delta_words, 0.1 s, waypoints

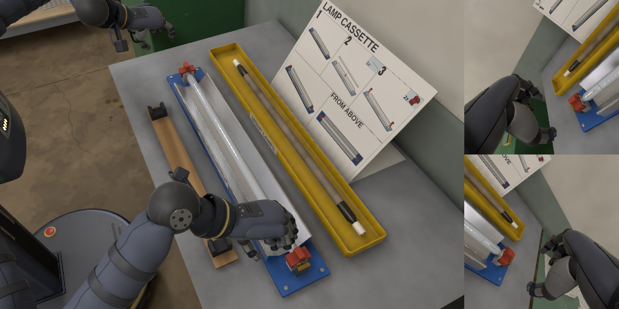R 71 595 255, 35 91 -22, 88 -24 41, 38, tips 15 10 124, 15 83 125, 7 44 74, -10 40 66, -22 39 58. L -209 594 860, 7 91 41, -88 24 -41, 38, tips 15 -11 124, 15 -83 126, 7 -43 74, -10 -40 64, -22 -39 60. Base. Camera 779, -1 79 61, 100 1 0

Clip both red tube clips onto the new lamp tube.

R left 2 up 1 tipaway 0 close 1t500500500i500499500m500500500r500500499l501500501 L left 2 up 1 tipaway 0t500500500i500500500m500500500r500500501l500500500 B500500500
